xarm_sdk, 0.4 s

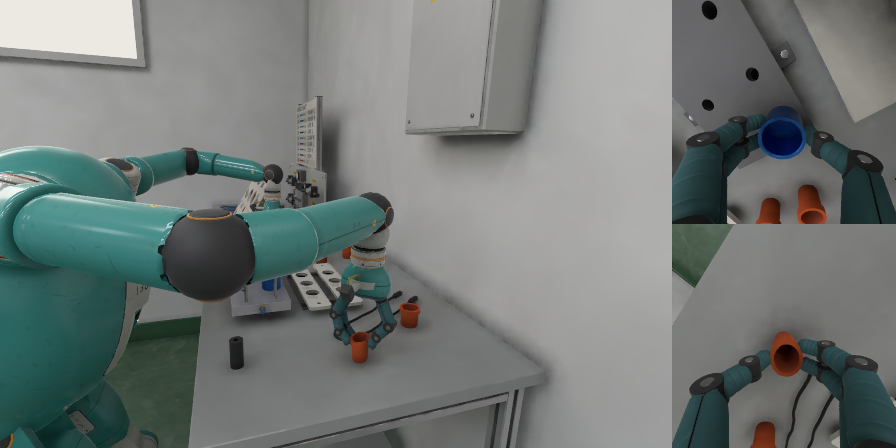R 546 -275 44, -2 3 -100, -71 71 3, 27, tips 0 -21 143, 12 23 145, -12 24 145. L 479 394 51, -2 -2 -100, 57 82 -3, 37, tips 0 27 144, 12 -28 146, -12 -27 146. Base. Camera 313 -817 390, 31 93 -22, 95 -31 2
right.set_servo_cartesian([546.4, -275.4, 44.5, 178.0, 0.1, -134.9])
right.set_gripper_position(184)
right.move_thumb(0.0, -21.0, 143.1)
right.move_index(11.5, 23.1, 145.0)
right.move_middle(-11.5, 23.8, 145.2)
left.set_servo_cartesian([479.0, 394.3, 50.7, -178.5, -0.4, 145.3])
left.set_gripper_position(252)
left.move_thumb(0.0, 27.1, 144.4)
left.move_index(11.5, -27.9, 146.0)
left.move_middle(-11.5, -27.0, 145.8)
base.move(0.0, 0.0, 0.0)

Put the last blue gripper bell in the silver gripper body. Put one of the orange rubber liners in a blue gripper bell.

right.set_servo_cartesian([530.8, -248.0, 87.7, 178.0, 0.1, -134.9])
right.set_gripper_position(52)
right.move_thumb(0.0, -11.4, 141.2)
right.move_index(11.5, 14.4, 143.1)
right.move_middle(-11.5, 14.1, 143.3)
left.set_servo_cartesian([474.5, 379.5, 96.0, -178.6, -0.4, 145.1])
left.set_gripper_position(152)
left.move_thumb(0.0, -0.7, 133.0)
left.move_index(11.5, -3.9, 138.1)
left.move_middle(-11.5, -5.0, 138.8)
base.move(-0.1, 0.1, 0.0)
